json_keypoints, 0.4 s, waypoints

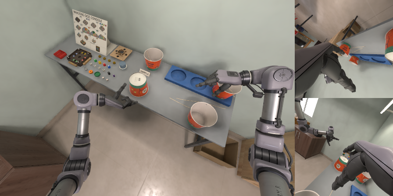R 524 -293 1126, -1 48 -88, 27 84 46, 71, tips 15 -12 123, 26 104 125, 5 43 74, -11 40 67, -27 37 60. L 524 92 1075, 67 -74 -3, 60 52 61, 71, tips 15 12 123, 26 -105 125, 5 -44 74, -11 -40 66, -27 -37 59. Base. Head 0 62. Camera 224 1 1596, 47 0 -88, 0 -100 0
{"right": {"points": [525.3, -350.5, 1231.2, 511.3, -331.0, 1105.1, 536.2, -254.2, 1147.1], "thumb": [15.1, -12.0, 123.1], "index": [25.8, 104.5, 124.8], "middle": [5.0, 43.4, 74.2], "ring": [-11.3, 40.3, 66.6], "little": [-27.0, 37.4, 59.7]}, "left": {"points": [444.0, 181.1, 1078.6, 551.6, 115.5, 1103.0, 497.0, 68.5, 1047.3], "thumb": [14.9, 12.1, 123.0], "index": [25.8, -104.6, 124.5], "middle": [5.0, -43.5, 74.3], "ring": [-11.3, -40.1, 66.5], "little": [-26.9, -37.1, 59.5]}, "base": [0.0, 0.0, 0.000], "head": [0.002, 1.083]}

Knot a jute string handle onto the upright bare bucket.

{"right": {"points": [524.8, -351.9, 1231.5, 511.1, -332.4, 1105.4, 536.2, -255.5, 1147.6], "thumb": [15.0, -11.9, 123.2], "index": [25.6, 104.5, 124.8], "middle": [5.0, 43.9, 74.3], "ring": [-11.2, 39.7, 67.3], "little": [-26.9, 37.5, 60.0]}, "left": {"points": [443.6, 179.5, 1078.3, 551.4, 114.1, 1102.8, 496.8, 67.0, 1047.1], "thumb": [14.5, 12.0, 122.7], "index": [25.3, -104.7, 124.5], "middle": [5.0, -43.8, 74.6], "ring": [-11.2, -40.1, 66.4], "little": [-26.8, -37.1, 59.4]}, "base": [1.5, 2.5, 0.015]}
